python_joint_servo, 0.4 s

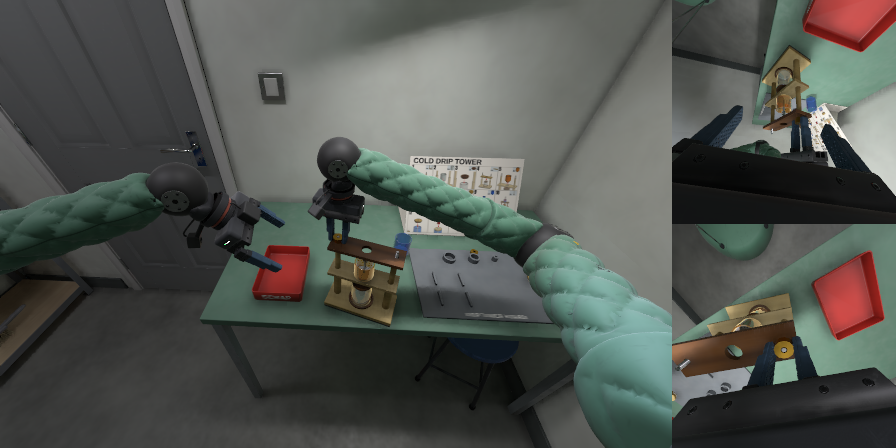R joints 64 34 -60 122 78 -112 106, 622 -70 250, 0 0 -100, 44 90 0, 25. L joints 73 57 -72 136 90 -58 -19, 559 71 304, 9 -65 -75, 99 -3 15, 109. Torso joints 680. Base. Camera 148 -8 689, 76 -9 -64, -12 -99 0
right.servo_j([1.108, 0.602, -1.053, 2.137, 1.353, -1.962, 1.842])
right.gripper.move(0.025)
left.servo_j([1.283, 0.999, -1.258, 2.373, 1.570, -1.009, -0.326])
left.gripper.move(0.109)
torso.move(0.680)
base.move(0.000, 0.000, 0.000)

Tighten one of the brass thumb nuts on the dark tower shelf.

right.servo_j([1.063, 0.577, -0.999, 2.136, 1.326, -2.012, 2.497])
right.gripper.move(0.021)
